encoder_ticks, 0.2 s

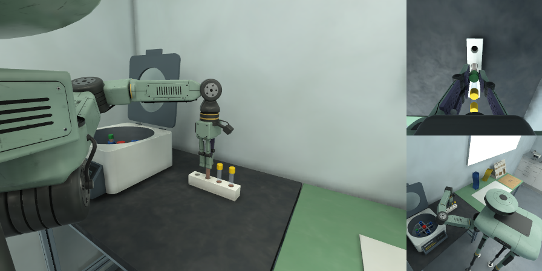R joints -45 107 82 107 71 92 36, 680 -94 105, 0 0 -100, 98 -18 0, 18. Torso joints 616. Base. Camera 68 -323 385, 89 36 -27, 38 -92 2
1539,3271,2984,3269,2853,3093,2458,18,616,0,0,2048

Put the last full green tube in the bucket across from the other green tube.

1537,3282,2969,3262,2839,3105,2460,0,617,0,0,2048
